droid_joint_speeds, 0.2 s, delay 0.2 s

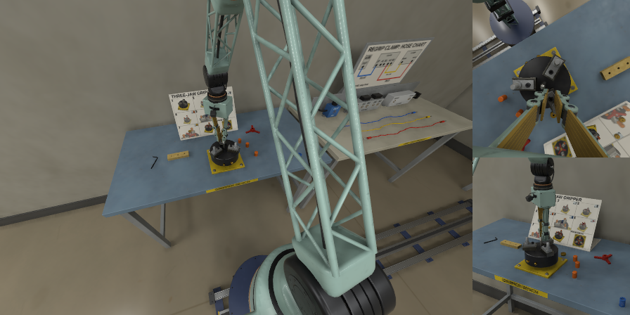R joints -8 35 110 0 35 44, 743 95 149, 0 0 -100, 59 81 0, 19. Torso joints 167. Camera 56 190 745, 65 -17 -74, -26 -97 0

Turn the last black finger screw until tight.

[0.02, -0.01, 0.01, 0.01, -0.02, -1.55, 0.89, 0.000]
